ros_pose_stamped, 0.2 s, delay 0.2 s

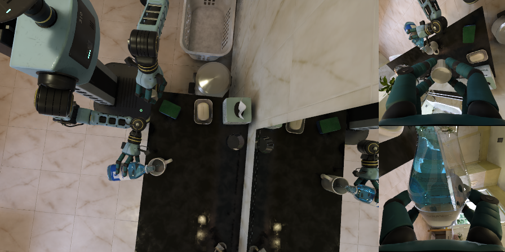R 240 -483 102, -17 -98 -10, -26 -6 97, 65, tips 19 -44 131, 19 38 131, -19 39 131, -19 -44 131. L 368 -178 380, 0 -45 -89, 48 79 -39, 14, tips 19 14 130, 19 -16 131, -19 -16 131, -19 14 130. Camera 511 -334 1189, -1 8 -100, 99 10 0
right_pose: {position: {x: 0.2401, y: -0.4827, z: 0.1020}, orientation: {x: 0.726, y: -0.153, z: 0.025, w: 0.670}}
right_gripper: {position: 0.0655}
right_thumb: {thumb_x: 0.0191, thumb_y: -0.0437, thumb_z: 0.1309}
right_index: {index_x: 0.0186, index_y: 0.0380, index_z: 0.1310}
right_middle: {middle_x: -0.0186, middle_y: 0.0389, middle_z: 0.1313}
right_ring: {ring_x: -0.0186, ring_y: -0.0443, ring_z: 0.1311}
left_pose: {position: {x: 0.3683, y: -0.1778, z: 0.3795}, orientation: {x: 0.240, y: 0.943, z: -0.223, w: 0.059}}
left_gripper: {position: 0.0139}
left_thumb: {thumb_x: 0.0193, thumb_y: 0.0137, thumb_z: 0.1303}
left_index: {index_x: 0.0186, index_y: -0.0164, index_z: 0.1305}
left_middle: {middle_x: -0.0186, middle_y: -0.0159, middle_z: 0.1306}
left_ring: {ring_x: -0.0186, ring_y: 0.0143, ring_z: 0.1299}

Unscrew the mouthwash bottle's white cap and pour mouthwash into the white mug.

right_pose: {position: {x: 0.2395, y: -0.4820, z: 0.1067}, orientation: {x: 0.723, y: -0.142, z: 0.013, w: 0.676}}
right_gripper: {position: 0.0507}
right_thumb: {thumb_x: 0.0191, thumb_y: -0.0324, thumb_z: 0.1303}
right_index: {index_x: 0.0186, index_y: 0.0250, index_z: 0.1293}
right_middle: {middle_x: -0.0186, middle_y: 0.0249, middle_z: 0.1301}
right_ring: {ring_x: -0.0186, ring_y: -0.0261, ring_z: 0.1300}
left_pose: {position: {x: 0.3680, y: -0.1775, z: 0.3797}, orientation: {x: 0.240, y: 0.943, z: -0.223, w: 0.059}}
left_gripper: {position: 0.0000}
left_thumb: {thumb_x: 0.0183, thumb_y: 0.0088, thumb_z: 0.1285}
left_index: {index_x: 0.0186, index_y: -0.0072, index_z: 0.1271}
left_middle: {middle_x: -0.0186, middle_y: -0.0082, middle_z: 0.1280}
left_ring: {ring_x: -0.0186, ring_y: 0.0074, ring_z: 0.1272}
